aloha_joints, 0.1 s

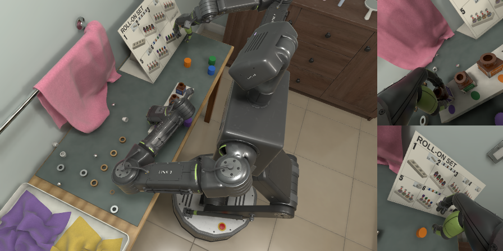R joints 58 105 -54 134 -113 69 -117, 351 -427 983, 0 1 -100, 91 -42 -1, 33, tips 15 23 124, 23 71 125, 6 71 125, -10 41 66, -21 39 60. L joints 70 12 -93 126 32 -104 96, 345 -38 860, 3 3 -100, -98 18 -3, 31, tips 15 -19 124, 23 -66 126, 7 -66 125, -10 -42 56, -22 -42 51. Torso joints 382. Base. Camera 141 491 1836, 7 -49 -87, -97 -25 6
[1.229, 0.216, -1.631, 2.196, 0.553, -1.807, 1.676, 0.33, 0.015, -0.019, 0.124, 0.023, -0.066, 0.126, 0.007, -0.066, 0.125, -0.010, -0.042, 0.056, -0.022, -0.042, 0.051, 1.008, 1.835, -0.937, 2.337, -1.972, 1.200, -2.042, 0.34, 0.015, 0.023, 0.124, 0.023, 0.071, 0.125, 0.006, 0.071, 0.125, -0.010, 0.041, 0.066, -0.021, 0.039, 0.060, 0.382, 0.000, 0.000, 0.000]

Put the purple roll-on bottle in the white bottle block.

[1.224, 0.216, -1.638, 2.192, 0.544, -1.802, 1.676, 0.17, 0.020, -0.063, 0.106, 0.020, -0.041, 0.116, 0.006, -0.047, 0.117, -0.010, -0.042, 0.056, -0.021, -0.041, 0.052, 1.008, 1.835, -0.937, 2.337, -1.972, 1.200, -2.043, 0.34, 0.015, 0.023, 0.124, 0.024, 0.070, 0.125, 0.006, 0.071, 0.126, -0.010, 0.041, 0.065, -0.021, 0.039, 0.059, 0.382, 0.000, 0.000, 0.000]
